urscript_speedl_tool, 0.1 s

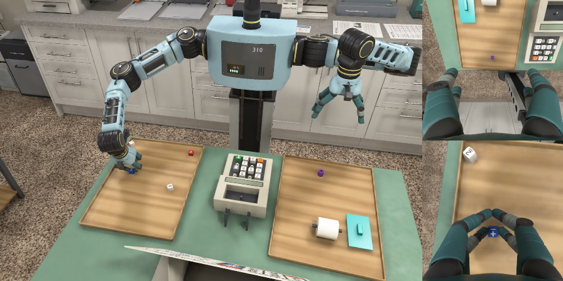R -332 878 883, 5 90 42, 99 0 -11, 0, tips 19 -7 131, 19 6 132, -19 17 131, -19 -15 131. L 358 609 806, 0 100 0, -97 0 24, 112, tips 19 66 131, 19 -66 131, -19 -66 131, -19 66 131. Base. Camera 909, -2 66 75, 100 4 0

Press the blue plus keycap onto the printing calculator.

speedl(in_tool([0.007, 0.001, -0.011, 0.00, 0.00, 0.00]), a=5) # right
rq_move(255) # right
set_thumb([0.000, 0.000, 0.000]) # right
set_index([0.000, 0.000, 0.000]) # right
set_middle([0.000, 0.000, 0.000]) # right
set_ring([0.000, 0.000, 0.000]) # right
speedl(in_tool([0.000, 0.000, 0.000, 0.00, 0.00, 0.00]), a=5) # left
rq_move(0) # left
set_thumb([0.000, 0.000, 0.000]) # left
set_index([0.000, 0.000, 0.000]) # left
set_middle([0.000, 0.000, 0.000]) # left
set_ring([0.000, 0.000, 0.000]) # left
set_base([0.000, 0.000, 0.00])
